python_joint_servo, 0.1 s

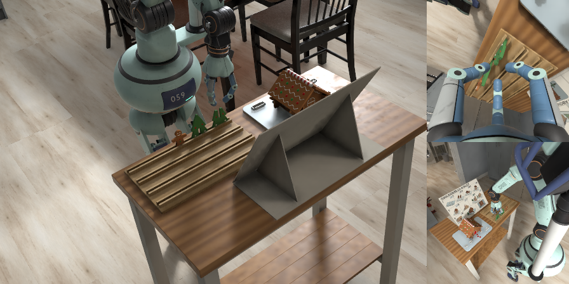R joints 0 11 121 -15 41 12, 381 -40 120, 0 -17 -99, 100 -1 0, 32, tips 0 -24 147, 21 12 147, -20 12 147. Torso joints 280. Base. Camera 1593 -790 1080, -68 40 -62, 58 80 -12
arm.servo_j([-0.005, 0.192, 2.119, -0.259, 0.718, 0.212])
arm.gripper.move(0.032)
arm.move_thumb(0.000, -0.024, 0.147)
arm.move_index(0.021, 0.012, 0.147)
arm.move_middle(-0.020, 0.012, 0.147)
torso.move(0.280)
base.move(0.000, 0.000, 0.000)

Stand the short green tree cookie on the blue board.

arm.servo_j([-0.006, 0.211, 2.125, -0.268, 0.695, 0.221])
arm.move_middle(-0.021, 0.012, 0.147)
